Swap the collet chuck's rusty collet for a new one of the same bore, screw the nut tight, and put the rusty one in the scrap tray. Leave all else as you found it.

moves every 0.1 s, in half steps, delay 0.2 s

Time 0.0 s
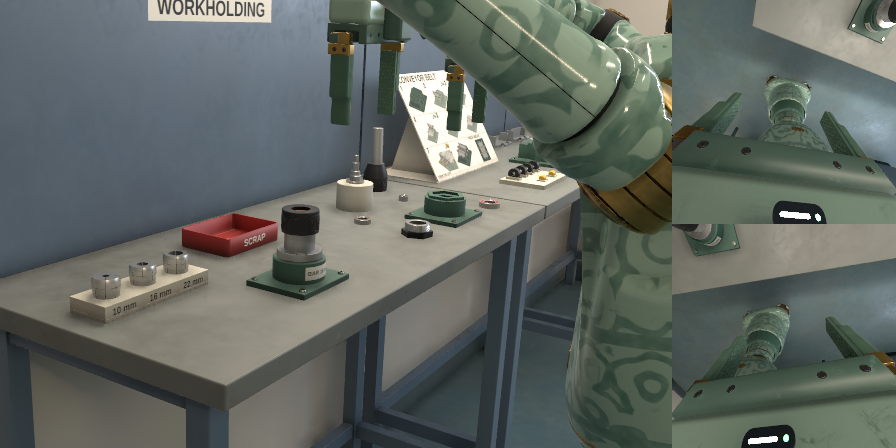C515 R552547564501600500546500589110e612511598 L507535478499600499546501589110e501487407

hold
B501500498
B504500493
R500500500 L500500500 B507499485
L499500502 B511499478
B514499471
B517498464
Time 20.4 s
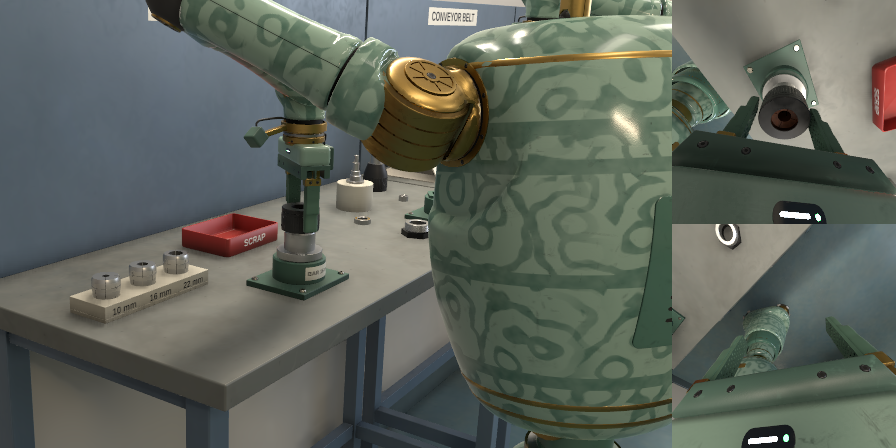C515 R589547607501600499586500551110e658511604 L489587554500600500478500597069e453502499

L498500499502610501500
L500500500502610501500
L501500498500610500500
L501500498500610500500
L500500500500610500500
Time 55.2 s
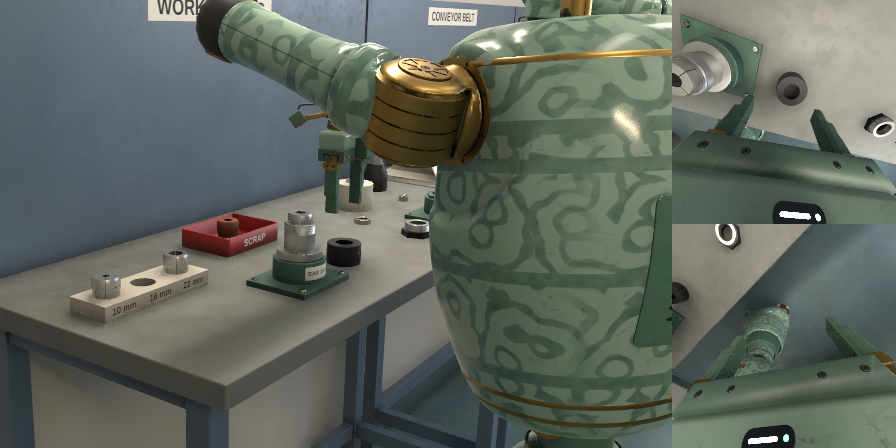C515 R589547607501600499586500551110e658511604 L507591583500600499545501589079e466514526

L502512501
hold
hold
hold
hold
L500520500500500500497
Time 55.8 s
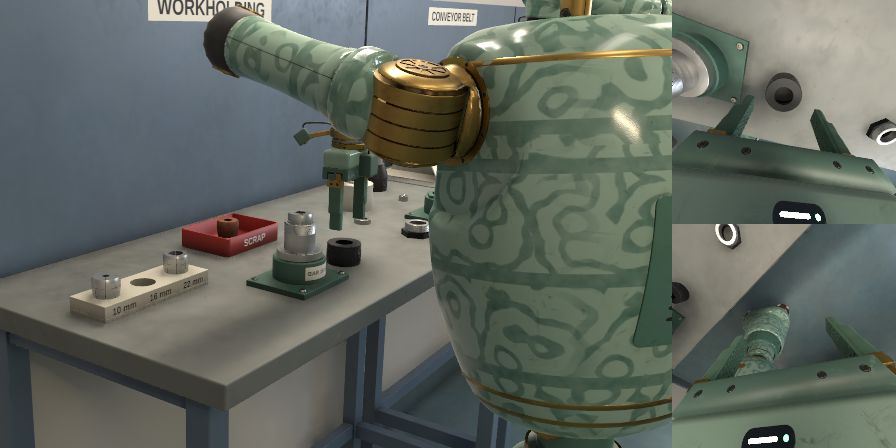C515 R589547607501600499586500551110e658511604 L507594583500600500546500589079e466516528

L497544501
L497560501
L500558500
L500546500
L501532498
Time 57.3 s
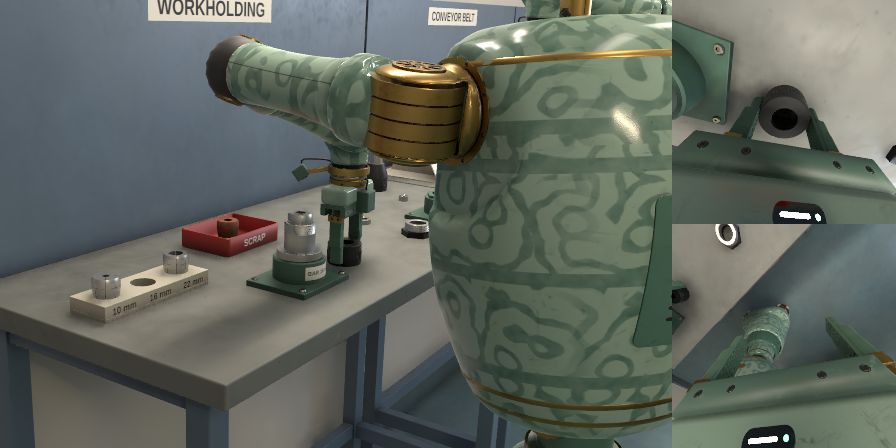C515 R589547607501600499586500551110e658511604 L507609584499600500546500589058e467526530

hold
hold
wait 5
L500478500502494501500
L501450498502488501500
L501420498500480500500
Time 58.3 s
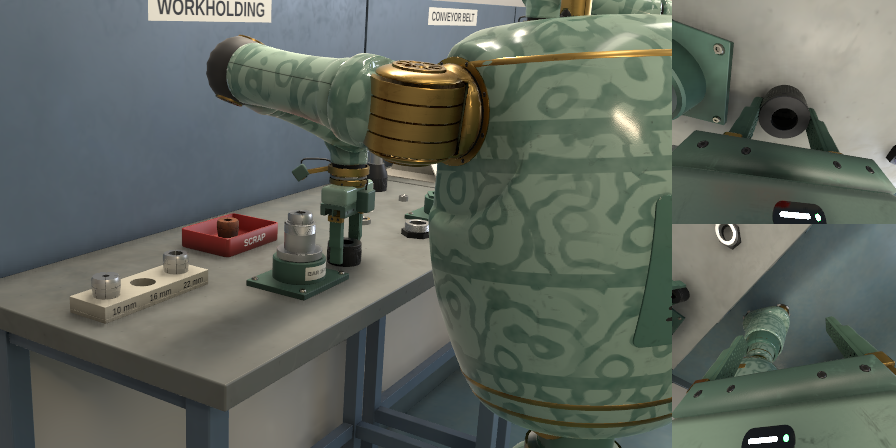C515 R589547607501600499586500551110e658511604 L507608584500600500544500590058e467525530

L499400497498476499500
L499392497498474499500
L498394492500470500500
L488412480500468500500
L480436466500466500500
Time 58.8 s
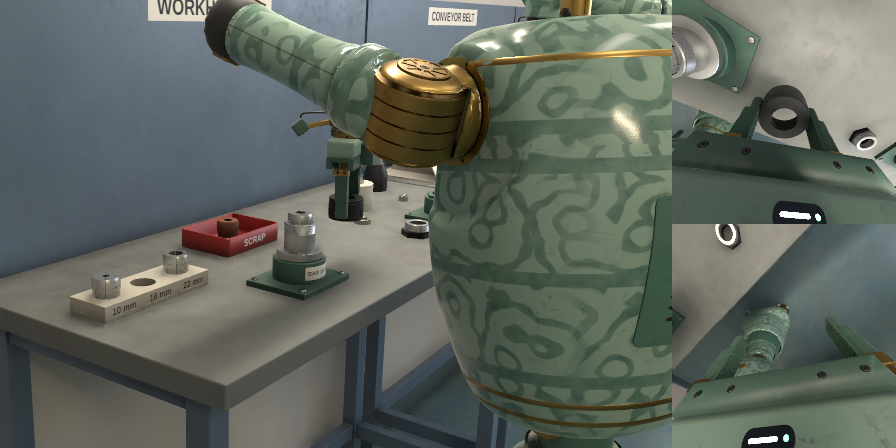C515 R589547607501600499586500551110e658511604 L506582583500600500521500598058e467508526

L470462451498464499500
L464482441498462499500
L462496437498462499500
L460502436498464499500
L458502435499464502500
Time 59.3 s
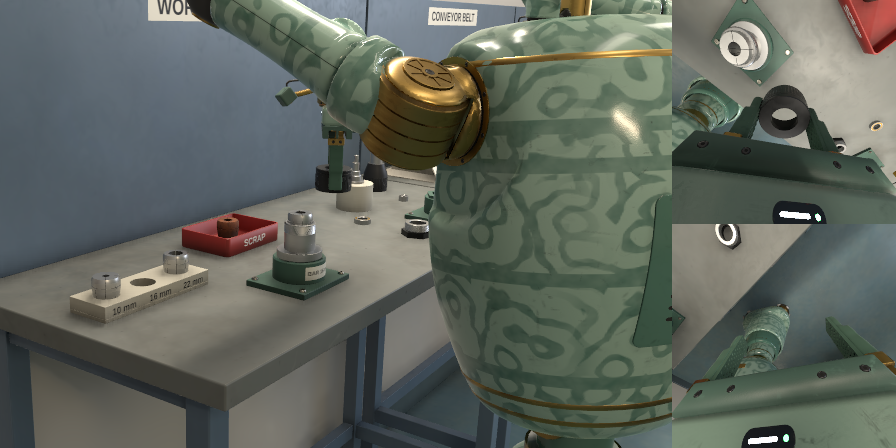C515 R589547607501600499586500551110e658511604 L499575571500600500491500600058e461499512

L458502435499464502500
L464502441498468499500
L472502452498474499500
L485500473499484502500
L496498491499494502500
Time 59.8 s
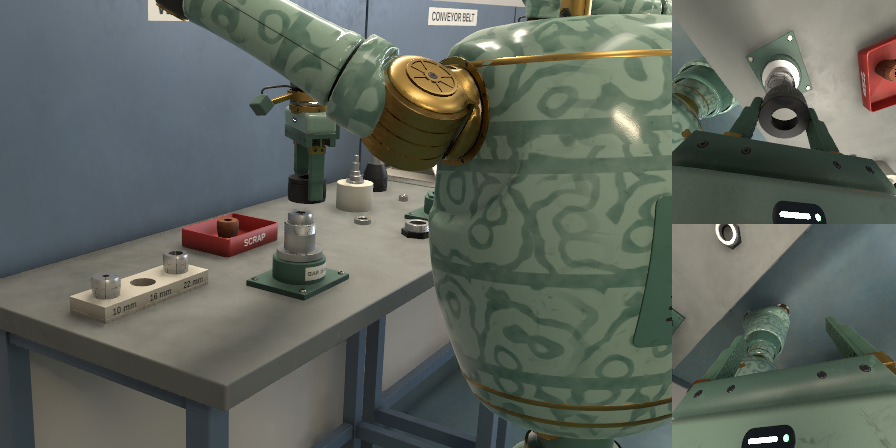C515 R589547607501600499586500551110e658511604 L489576556501600500463500593058e454498496

hold
L500498500
L498500499
L499512497e501500503
L501526498e501504507
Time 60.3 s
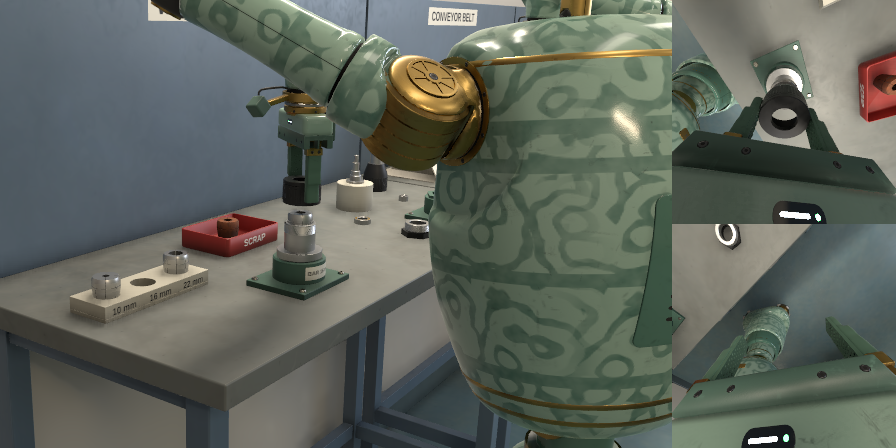C515 R589547607501600499586500551110e658511604 L488577555500600500460500592058e454497496

L500530500e499512511
L500528500e499512511
L500524500e500506509
L501520498e499506506
L501518498e499508506
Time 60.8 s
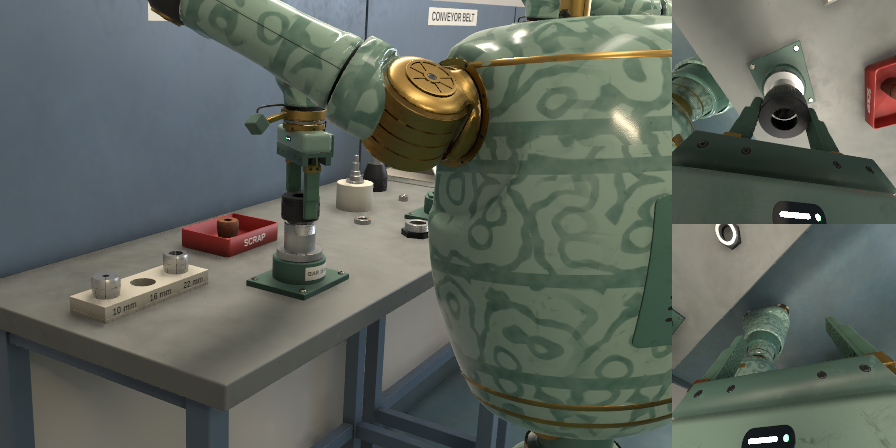C515 R589547607501600499586500551110e658511604 L488584555500600500460500592058e454500498

L501516498e498506503
Le501500503
hold
hold
L500506500500516500500
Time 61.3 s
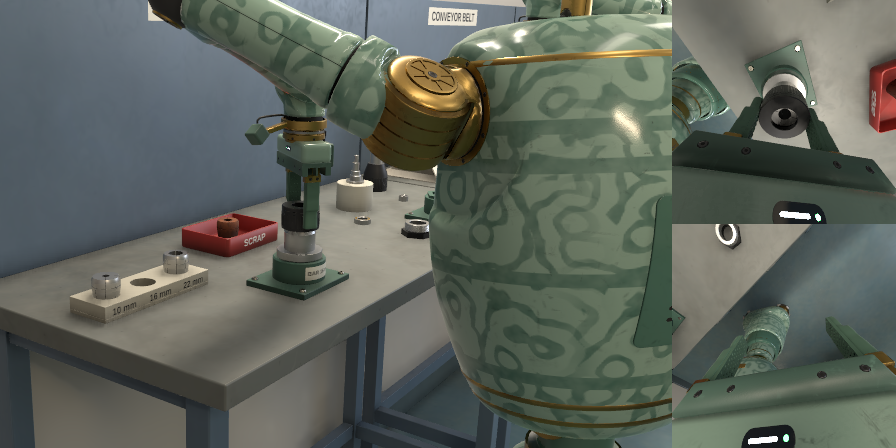C515 R589547607501600499586500551110e658511604 L488586554500600500460500592058e454500499

L500506500500538500500
L500506500500568500500
L500506500502594501500
L500506500502610501500
L499506502502612501500
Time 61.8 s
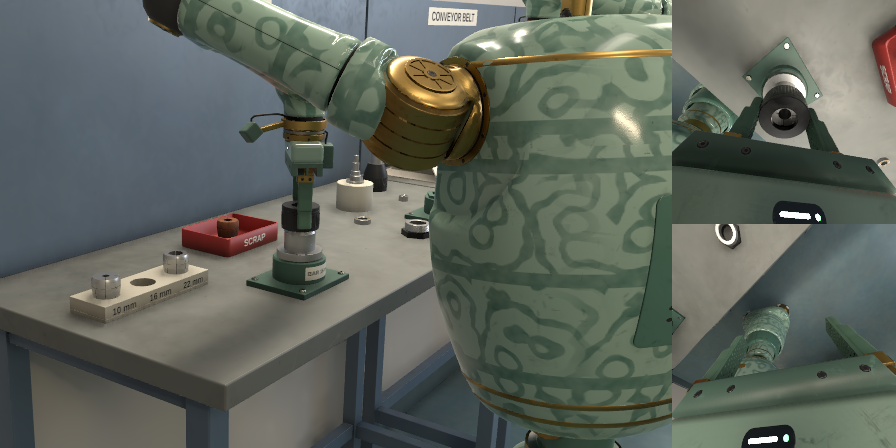C515 R589547607501600499586500551110e658511604 L488586554500600500505500600058e452504498

L501506503502612501500
L501506503503612499500
L501506503503612499500
L501506503503610499500
L502504505503612499500
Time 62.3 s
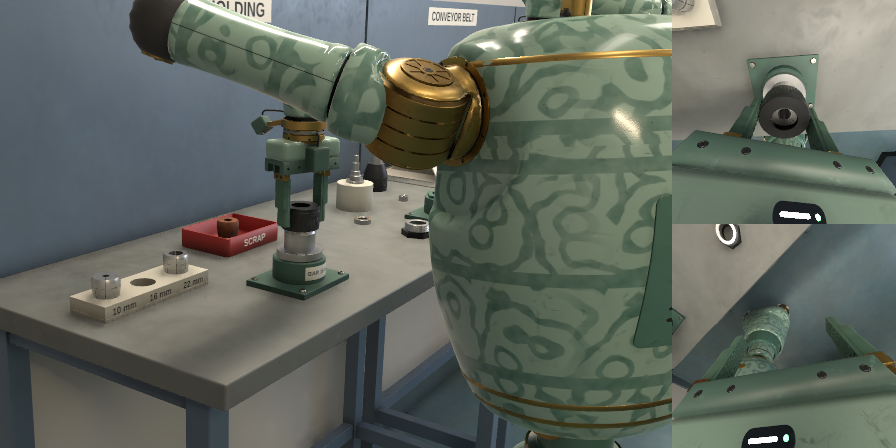C515 R589547607501600499586500551110e658511604 L488587554499600499587501549058e449512497

L503504504501612498500
L503504504501612498500
L504504505501612498500
L504504505501612498500
L504504505501612498500
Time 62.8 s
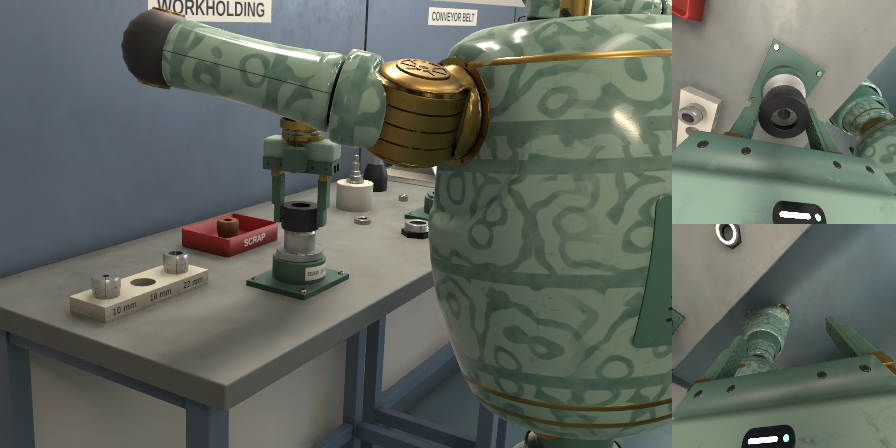C515 R589547607501600499586500551110e658511604 L488587554499600500587500452058e447519496

L505504503501612498500
L505504503501612498500
L505504503501612498500
L506504501501612498500
L506504501501612498500
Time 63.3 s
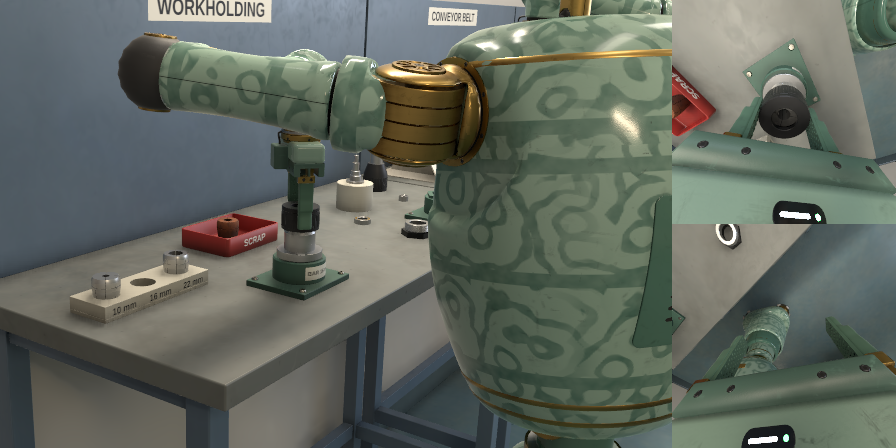C515 R588547607501600499586500551110e658511604 L488587554500600500505500400058e446526496

L506504501501612498500
L507504499501612498500
L507504499501610498500e500522500
L505504498501612498500
L505504498501612498500
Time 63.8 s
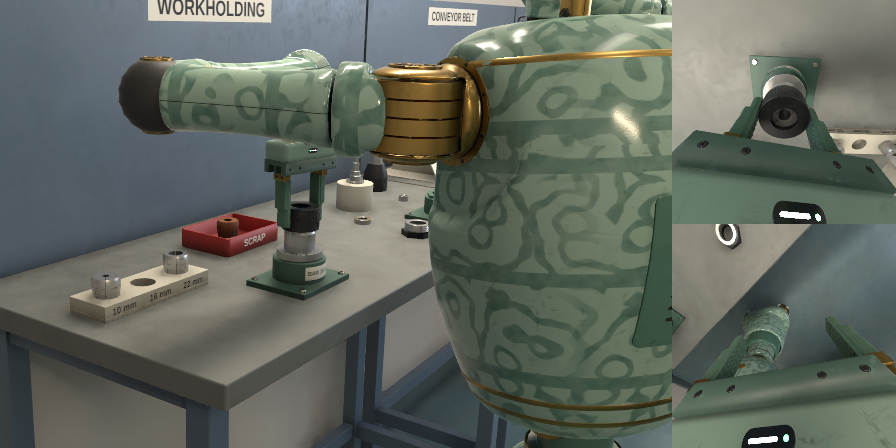C515 R589547607501600499586500551110e658511604 L488587555499600500413499451058e446532496

L504504497501612498500
L504504497501612498500
L504504497501612498500
L502504497501610498500
L501504498501610498500
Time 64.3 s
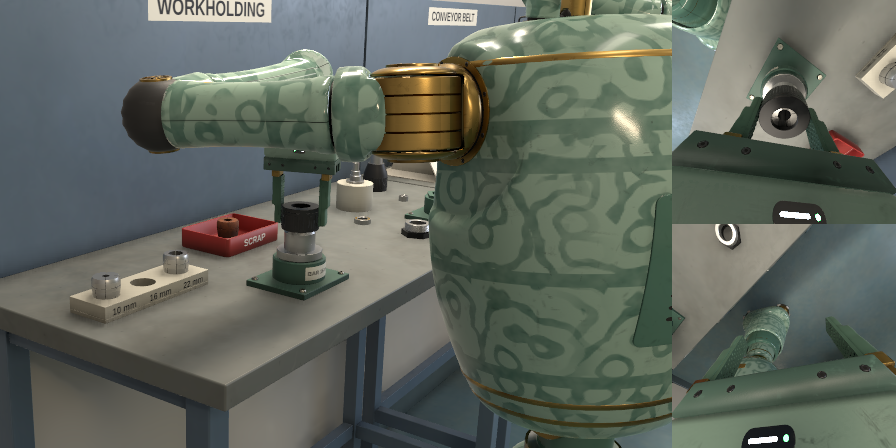C515 R589547607501600499586500551110e658511604 L488587555499600500413500549058e447539497

L501504498501610498500
L501504498501602498500
L501502498501596498500e512554502
L498504499501572498500e519572506
L498504499500536500500
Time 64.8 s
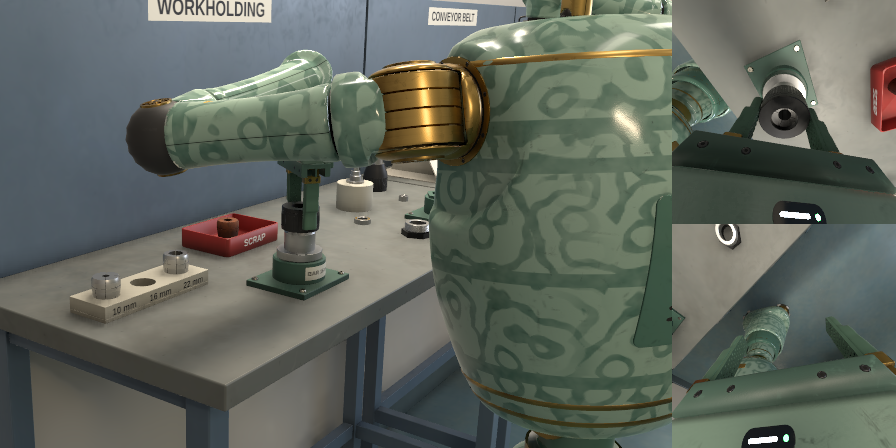C515 R589547607501600499586500551110e658511604 L489587555500600500479500598058e448548497

hold
hold
hold
L498504499500484500511
L498502499500462500500
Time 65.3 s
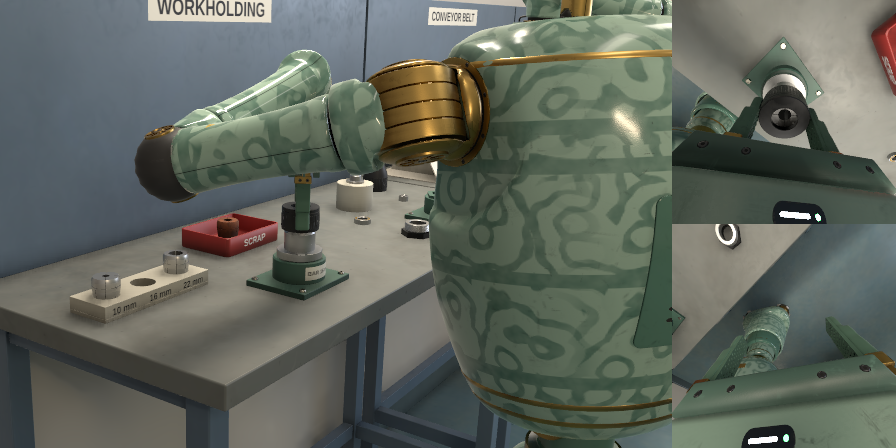C515 R589547607501600499586500551110e658511604 L489587555500600500494500600058e450553498

L498502499500432500500
L500498500500406500500e493478496
L501498498500392500500
L501498498500390500500
L500498500500390500500
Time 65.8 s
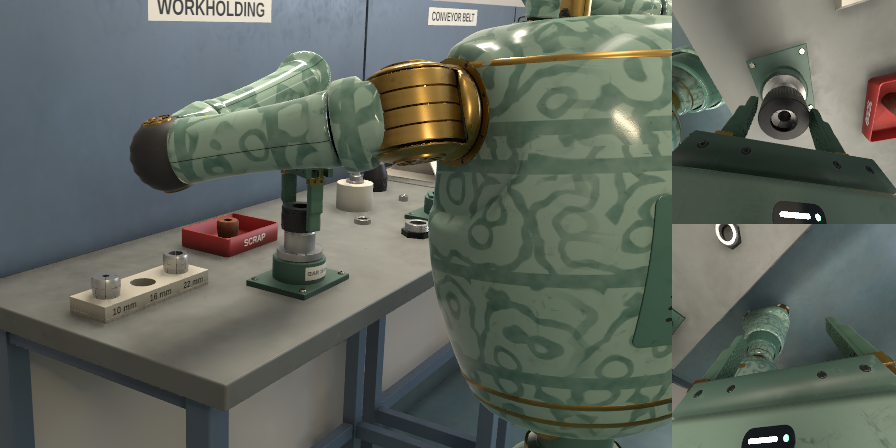C515 R589547607501600499586500551110e658511604 L488587555500600500433500575069e448548497

L500498500500390500500
L500498500500390500500
L501498498501390498500
L501500498499390497500
L501500498498390499500e498480499
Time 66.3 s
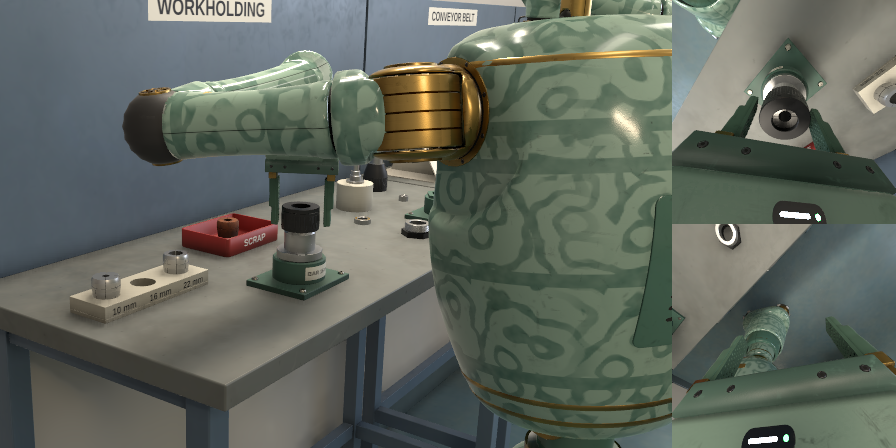C515 R589547607501600499586500551110e658511604 L488587555500600500401500483069e447540496

L500498500500392500500
L500498500500392500500
L501500498498390499500
L501500498498388499500
L500498500498390499500
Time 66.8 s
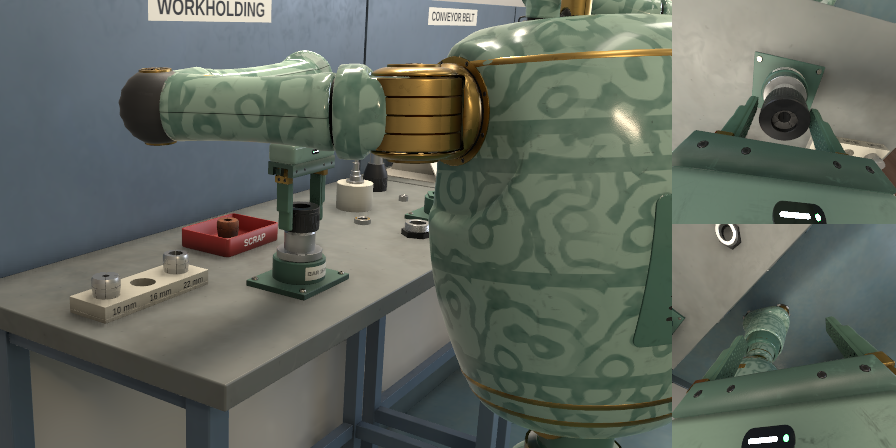C515 R589547607501600499586500551110e658511604 L488587555500600500462500408069e446534496

L500498500500390500500
L500498500500390500500
L501498498498390499500
L503498499498390499500
L503500499498390499500
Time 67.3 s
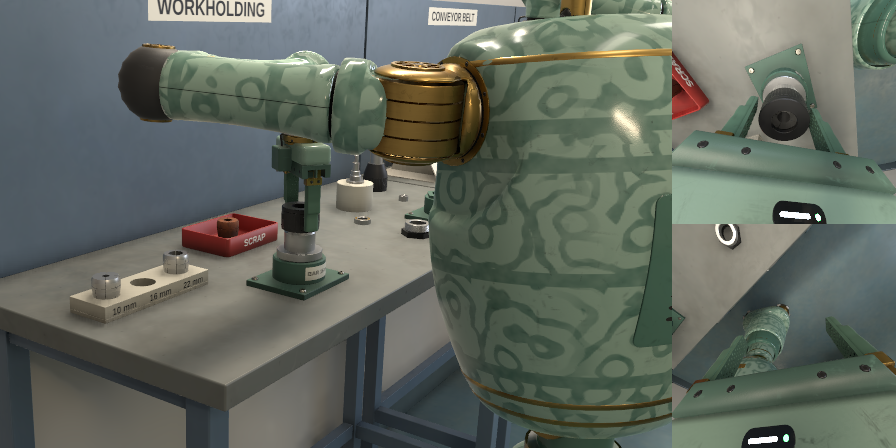C515 R589547607501600499586500551110e658511604 L488587555500600500558500419069e446527496

L500500500498390499500
L498498499500390500500
L501498498500390500500
L501500498498390499500
L500500500498390499500
